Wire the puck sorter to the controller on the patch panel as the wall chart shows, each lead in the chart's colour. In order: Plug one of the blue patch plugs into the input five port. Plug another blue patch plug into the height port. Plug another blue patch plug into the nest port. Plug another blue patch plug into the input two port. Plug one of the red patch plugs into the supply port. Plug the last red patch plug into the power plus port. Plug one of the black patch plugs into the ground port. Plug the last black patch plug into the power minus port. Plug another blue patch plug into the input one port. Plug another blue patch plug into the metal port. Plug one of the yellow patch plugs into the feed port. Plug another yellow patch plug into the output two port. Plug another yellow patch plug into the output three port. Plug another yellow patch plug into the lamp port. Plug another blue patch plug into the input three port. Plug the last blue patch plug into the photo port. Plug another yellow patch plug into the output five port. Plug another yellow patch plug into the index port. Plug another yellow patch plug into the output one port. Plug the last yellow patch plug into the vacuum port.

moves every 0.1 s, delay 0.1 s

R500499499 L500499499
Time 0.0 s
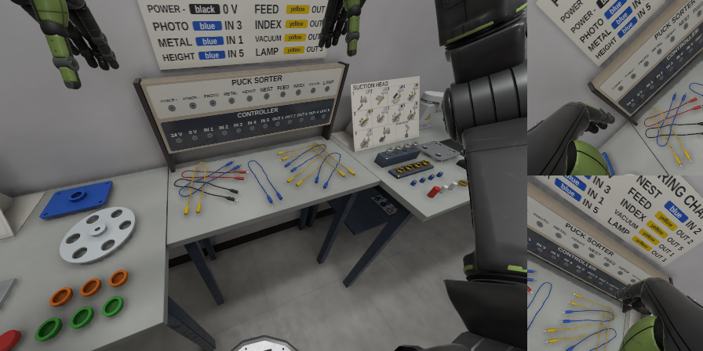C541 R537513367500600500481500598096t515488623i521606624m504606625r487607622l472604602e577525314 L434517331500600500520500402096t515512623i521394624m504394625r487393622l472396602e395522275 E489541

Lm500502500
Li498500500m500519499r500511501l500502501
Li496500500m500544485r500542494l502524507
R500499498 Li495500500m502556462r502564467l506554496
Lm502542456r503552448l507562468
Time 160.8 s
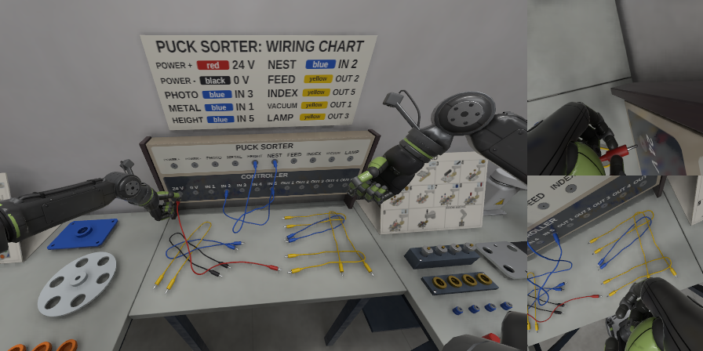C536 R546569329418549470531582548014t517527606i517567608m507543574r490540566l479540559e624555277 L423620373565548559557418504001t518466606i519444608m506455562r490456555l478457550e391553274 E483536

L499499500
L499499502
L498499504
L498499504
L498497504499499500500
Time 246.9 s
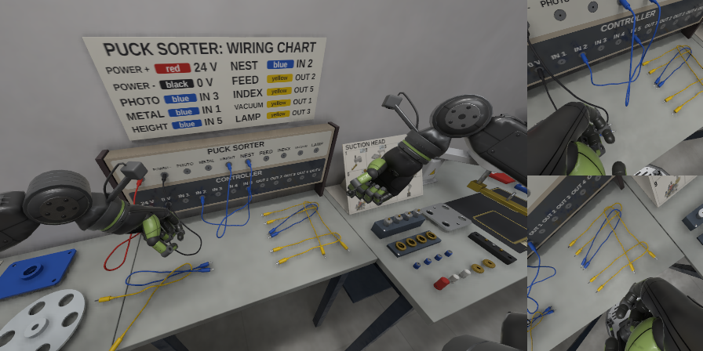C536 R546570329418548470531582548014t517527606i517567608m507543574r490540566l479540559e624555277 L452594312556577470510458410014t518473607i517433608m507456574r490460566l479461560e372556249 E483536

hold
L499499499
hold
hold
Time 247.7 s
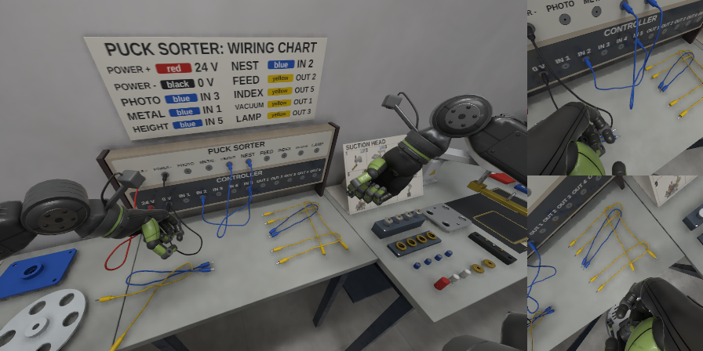C536 R546570329418549470531582548014t517527606i517567608m507543574r490540566l479540559e624555277 L449600313555581481510470405014t518473607i517433608m507456574r490460566l479461560e371559243 E483536

L494537476520499502500
L500542468518500502500
L504547471513500501500
L506551482509500501500
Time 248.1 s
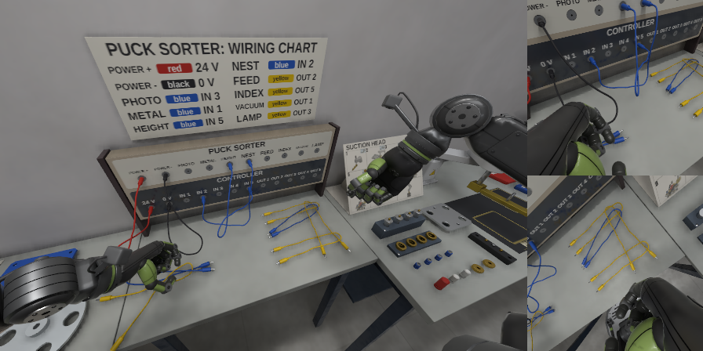C536 R546570330418549470531582549014t517527606i517567608m507543574r490540566l479540559e625555278 L449618303553585502511495401014t518473607i517433608m507456574r490460566l479461560e368568228 E483536

L505553498505500501500
L504551512e508526514
L501541523
L498528529
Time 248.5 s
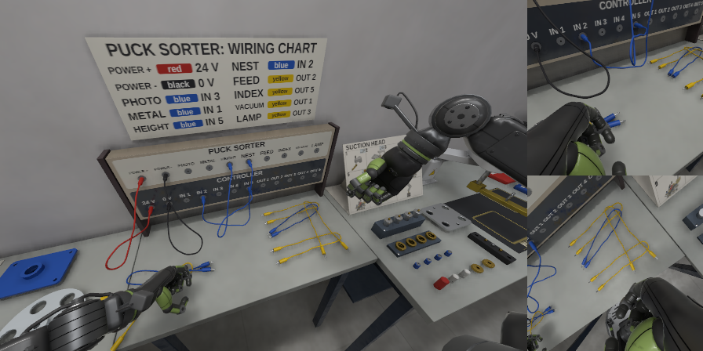C536 R546570330418549470531582548014t517527606i517567608m507543574r490540566l479540559e625555278 L451639307552585505511499401014t518473607i517433608m507456574r490460566l479461560e371580232 E483536

L496516529
L495508527
L496503521501500500500
L498502513
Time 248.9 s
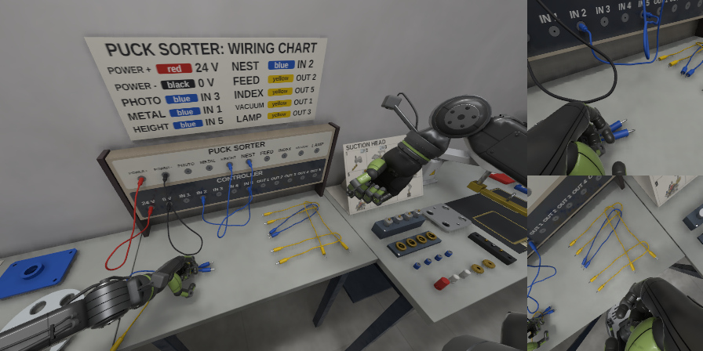C536 R546570329418549470531582548014t517527606i517567608m507543574r490540566l479540559e625555277 L449644318553585505510500401014t518473607i517433608m507456574r490460566l479461560e374582239 E483536

hold
L499499501
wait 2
L500499499
L501500500t499499500i500501500
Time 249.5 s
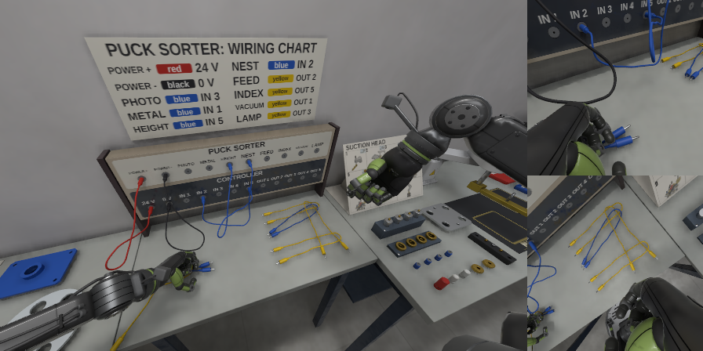C536 R546570329418549470531582548014t517527606i517567608m507543574r490540566l479540559e625555277 L449645320552585506511500401014t518473607i517433608m507456574r490460566l479461560e374582241 E483536

L508502504500500503500t500496499i501504499m500500499r500500499l500500499
L514505509499500506500t500495500i501505500m499500500r500499500l501500500
L519507513499500509500r500499500e515507529
L521507515499501510500t500497500i500504500r500500501
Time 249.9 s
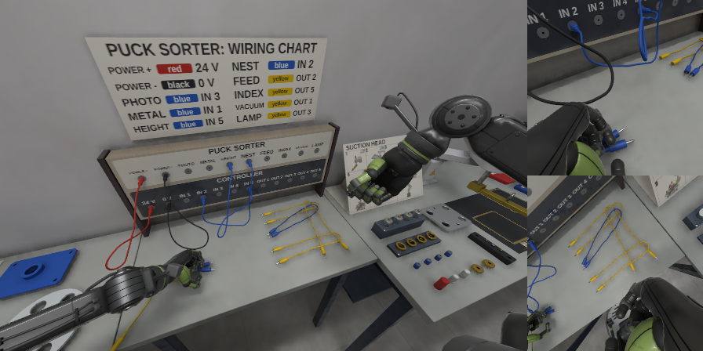C536 R546570330418549470531582548014t517527606i517567608m507543574r490540566l479540559e625555278 L454647324546589504511500401007t518469606i518438608m506456574r490459566l479461560e378585248 E483536

L519509513500501508500
L515510508500500506500t500498500
L507510504500500504500t500501500
L501509500t501498498i501505498m501500499r500500498l500500499
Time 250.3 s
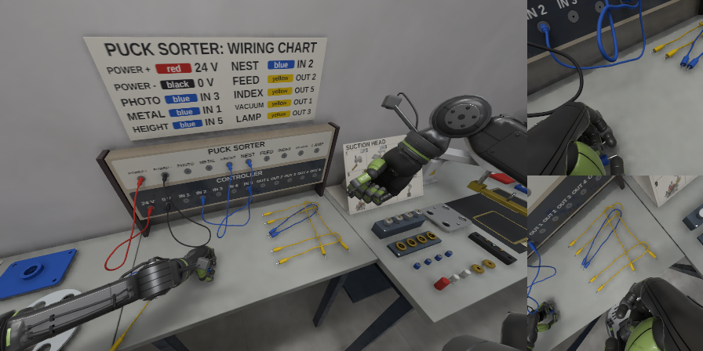C536 R546570329418549470531582548014t517527606i517567608m507543574r490540566l479540559e624555277 L460652328537593503510500400004t517467606i518440608m506456574r490460567l479461560e384588256 E483536

Lt500499500i500501500m501500500r500500499l499500500
L499501499t500497499i500503499l500500499
Lt500500501i500498501m500500501r500500501l500500501
L500500499t500496501i501504501
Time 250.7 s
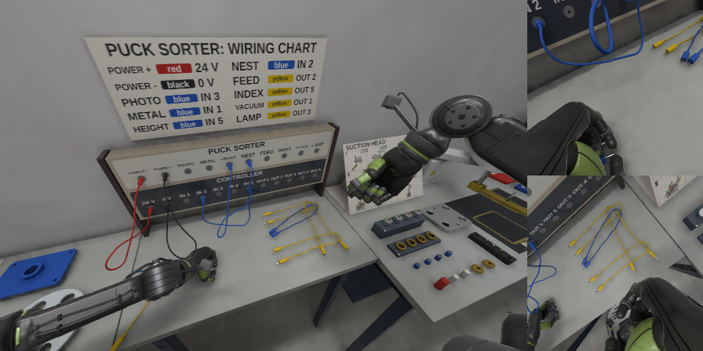C536 R546570329418549470531582548014t517527606i517567608m507543574r490540566l479540559e624555277 L460653328537593504509500400001t518465606i518442607m507457574r490460565l479461559e385589257 E483536

hold
Lt500496500i500505500
Lt500497500i500505500
Lt500497500
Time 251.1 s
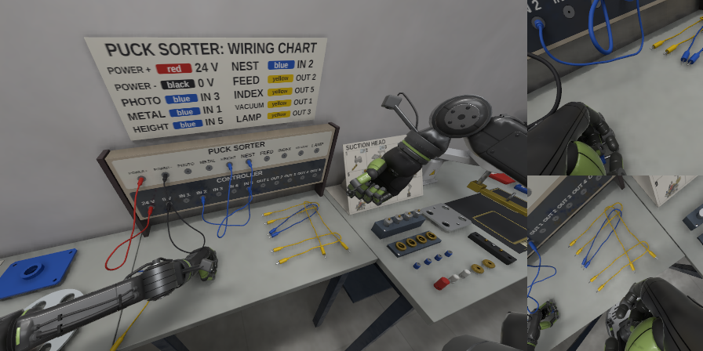C536 R546570329418549470531582548014t517527606i517567608m507543574r490540566l479540559e624555277 L460653328537593504509500400000t518462607i519447608m507457574r490460566l479461560e385589257 E483536

Lt499497500l500500499
Lt499499499i500501499
Lt500497497i501504497m500500499r500500499
L499499498m500500498r500500498l500500498
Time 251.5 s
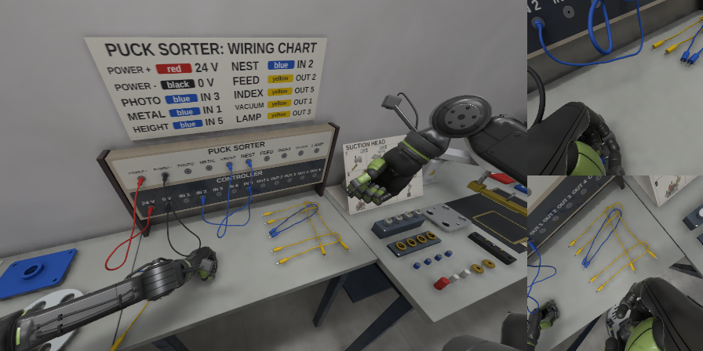C536 R546570329418549470531582548014t517527606i517567608m507543574r490540566l479540559e624555277 L460653328537593504509500400000t517460606i519449608m507457574r490460565l479461559e385589257 E483536

L499497498t501497498i501505497m500500497
L499493499t501496498r500500498
L498488499m500500497r500499498l501500498
L500487498t501495498i501504498r500499498l501499498
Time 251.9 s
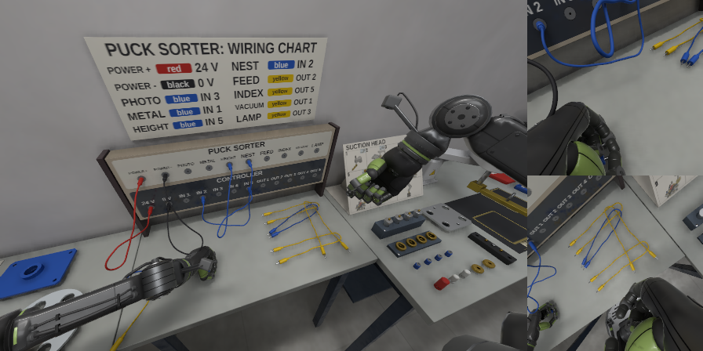C536 R546570329418549470531582548014t517527606i517567608m507543574r490540566l479540559e624555277 L460651328537593503510500400000t517460606i519450607m507456571r490460563l478461557e384588256 E483536

L506487499t501494497i501505497m500500498r500499498
L515490500m500500498
L524495501t501493496i501506496r500500499l500500499e513503516
L528499502t501492496i501507496r500500499e517506519
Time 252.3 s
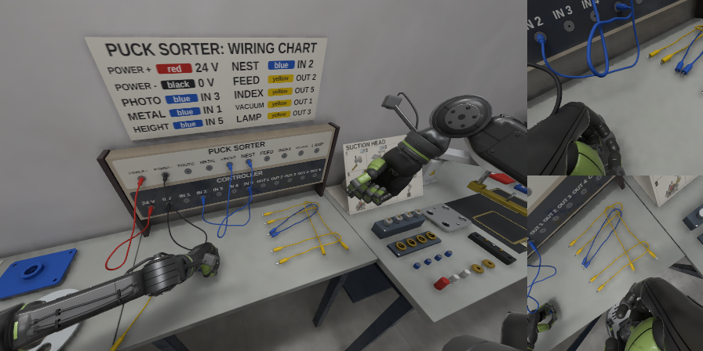C536 R546570329418549470531582548014t517527606i517567608m507543574r490540566l479540559e625555277 L466647328537593503509500400000t517460606i519450607m507456569r490459561l479460556e387588260 E483536

L529499502r500500499l500500499e519508518
L526500501t502491495i501508495m500500499r500500499l500500499e518510514
L520503500t502490495r500499499e515509510
L511508499t502490494r499499499l500500499e510508505
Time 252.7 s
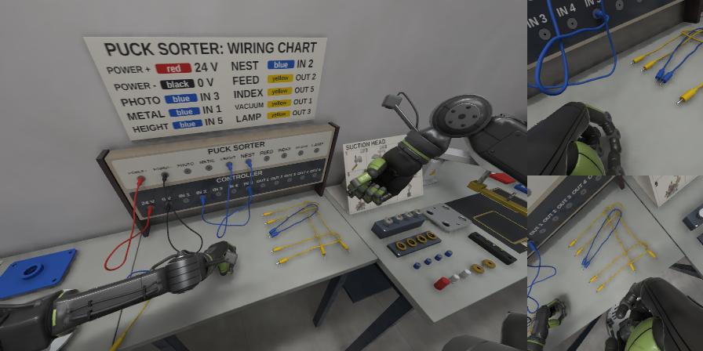C536 R546570329418549470531582548014t517527606i517567608m507543574r490540566l479540559e624555277 L476648329537593503509500400000t517459606i520450607m507456568r490459560l479460554e394591266 E483536

L503511499t502489494i501509494m500499499r499499499e506507501
L500509499t503491495i502508495e503505499
L499504499t502498498i500500498m500500502r500500502l500500502e501502500
Lt502506501i499491500m499499504r500502504
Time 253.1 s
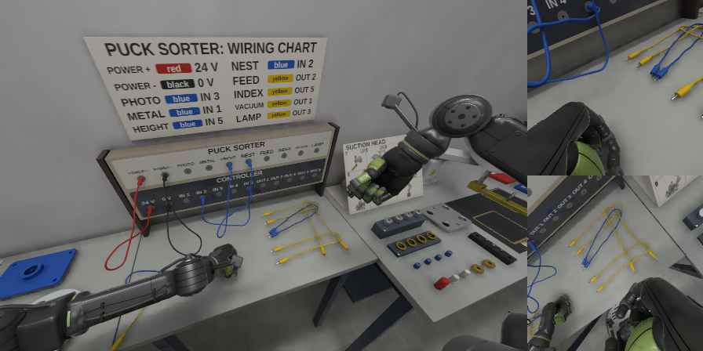C536 R546570329418549470531582548014t517527606i517567608m507543574r490540566l479540559e624555277 L478652329537593503509500400000t517460606i519449607m507456568r490458561l478460555e395593266 E483536

Lt501508501i498489501m499501507r500501503l501502504
Li499491501r500500502l501502503
Lt500504500r500500502l501501503
Li500498500m500500501r500500502
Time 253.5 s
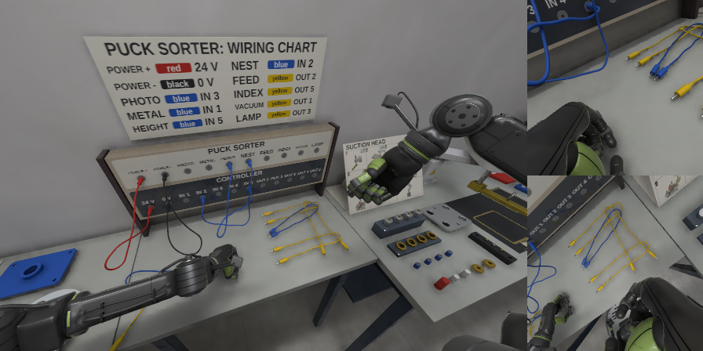C536 R546570329418549470531582548014t517527606i517567608m507543574r490540566l479540559e624555277 L478651329537593503509500400004t517467607i518439608m506457574r490459564l479462559e395593266 E483536

Lr500500502
L500496499r500500502
L500491499
L495488497500500498500t500502500i500498500
L486489494501500495500
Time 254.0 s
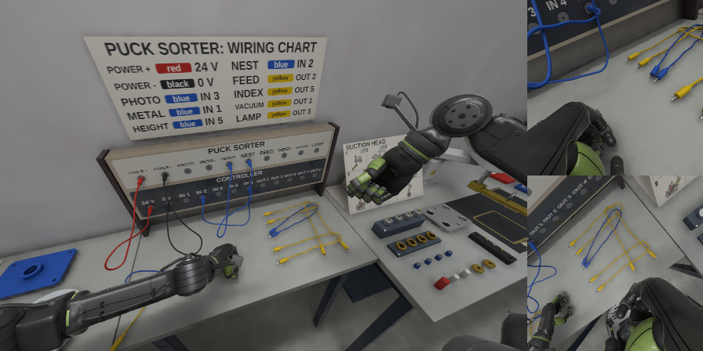C536 R546570329418549470531582548014t517527606i517567608m507543574r490540566l479540559e624555277 L478649329537593503509500400005t518467606i518438608m506456574r490459566l479461559e394592266 E483536

L478491491501500493500t500504501i499497500
L473493490501500491500t500503500
L474493490501500491500t500504500i499497500
L478495490501500492500
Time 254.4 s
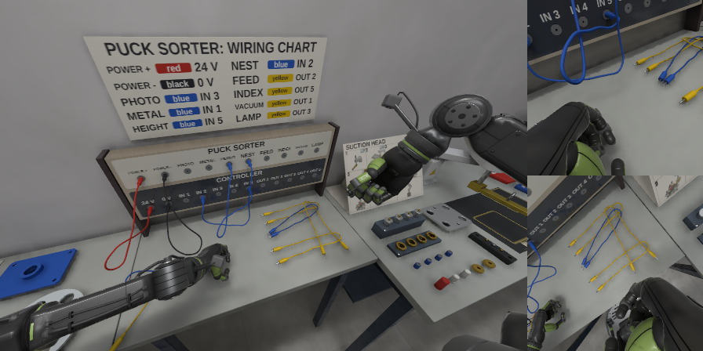C536 R546570329418549470531582548014t517527606i517567608m507543574r490540566l479540559e624555277 L469646326547588505510500400010t518471607i517435608m506456574r490459566l479461559e384590255 E483536

L486496493500500494500
L494498496
hold
hold
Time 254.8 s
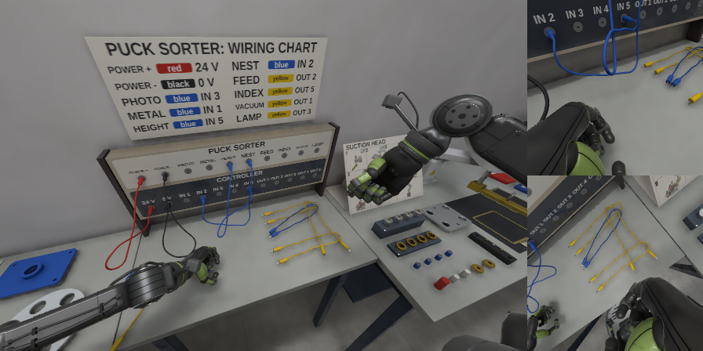C536 R546570330418549470531582548014t517527606i517567608m507543574r490540566l479540559e624555278 L464645324553585505510500400013t518473606i517433608m506456574r490459566l479461559e381589251 E483536

L499499499
hold
hold
L499499499
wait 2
L499496496e498494501
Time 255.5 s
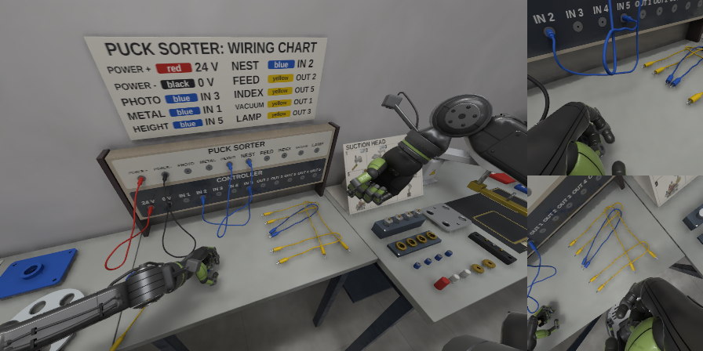C536 R546570329418549470531582548014t517527606i517567608m507543574r490540566l479540559e624555277 L464645324553585505510500400013t518473606i517433608m506456574r490459566l479461559e381589251 E483536

L500492493e497493500
L502484488499499500500
L503477483498497500500
L504468478495494499500
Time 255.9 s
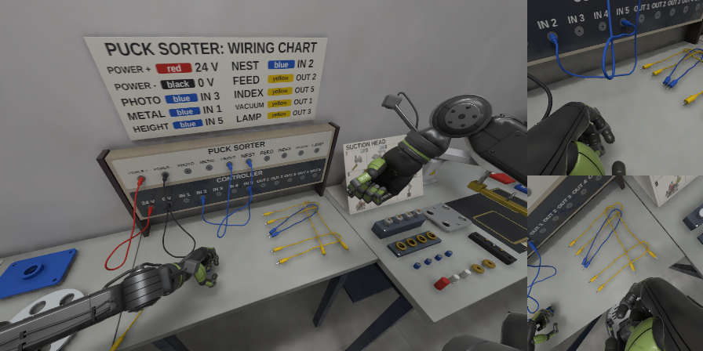C536 R546570329418549470531582548014t517527606i517567608m507543574r490540566l479540559e624555277 L465639319552585505512498401013t518473606i517433608m506456574r490459566l479461559e379586250 E483536

L504460475492491498500
L501452473488487498500
L496447472485484497500e494472507
L485450474484482495500e490467498
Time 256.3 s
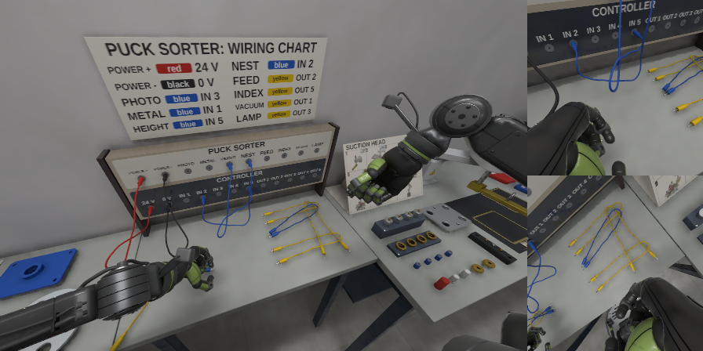C536 R546570330418549470531582548014t517527606i517567608m507543574r490540566l479540559e624555278 L465619309555583502530482406013t518473606i517433608m506456574r490459566l479461559e377578251 E483536

L473455477484482494500
L462460479484482492500
L453464480485482491500
L448465482486482491500
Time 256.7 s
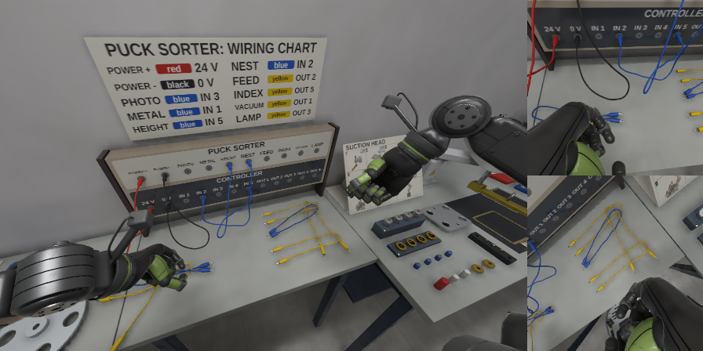C536 R546570329418549470531582548014t517527606i517567608m507543574r490540566l479540559e624555277 L451602300564577500550459424013t518473606i517433608m506456574r490459566l479461559e369566237 E483536

L447466483486482490500
L447466482487482488500
L447465482488481487500
L448465482489481487500
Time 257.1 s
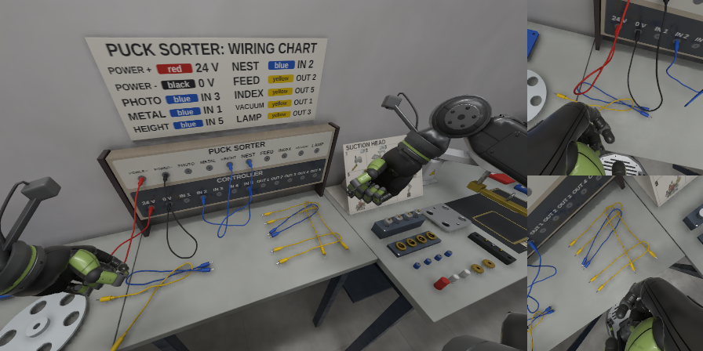C536 R546570330418549470531582548014t517527606i517567608m507543574r490540566l479540559e625555278 L429588293575566506559438449013t518473606i517433608m506456574r490459566l479461559e366558215 E483536

L449465482490482486500
L452468483491484487500
L458472485493486488500
L470480489495489491500
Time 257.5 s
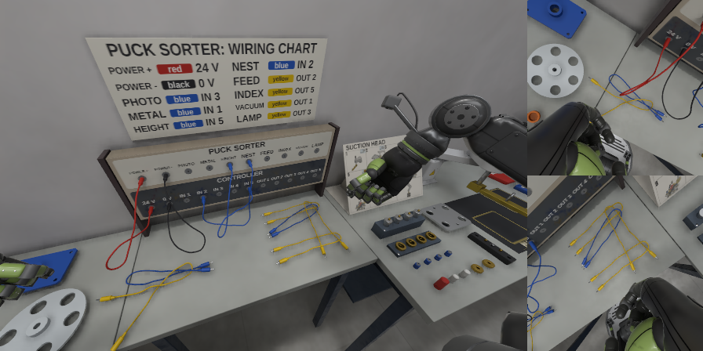C536 R546570330418549470531582548014t517527606i517567608m507543574r490540566l479540559e625555278 L410574286583553517556422472013t518473606i517433608m506456574r490459566l479461559e368556200 E483536

L481487492498493494500
L491494496499496497500
hold
hold
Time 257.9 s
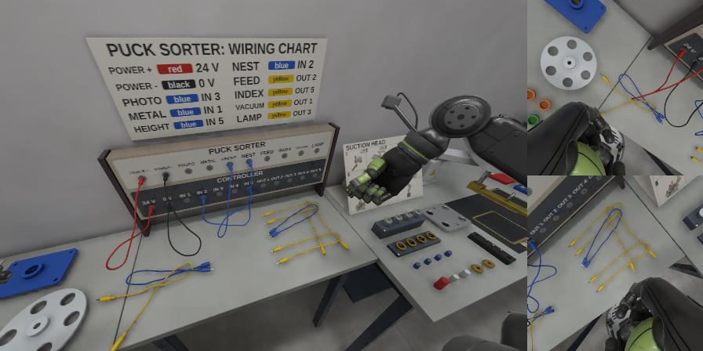C536 R546570330418549470531582548014t517527606i517567608m507543574r490540566l479540559e625555278 L405571285585549522553418478013t518473606i517433608m506456574r490459566l479461559e369555197 E483536

hold
hold
hold
L501500499
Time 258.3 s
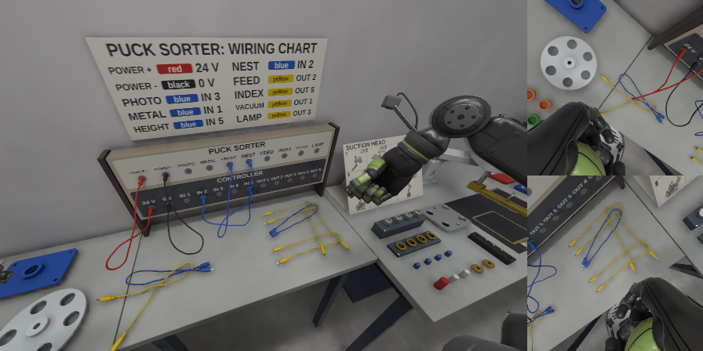C536 R546570330418549470531582548014t517527606i517567608m507543574r490540566l479540559e625555278 L405571285585549522553418478013t518473606i517433608m506456574r490459566l479461559e369555197 E483536

hold
hold
hold
L508503502501503502500
L517508505502507505500
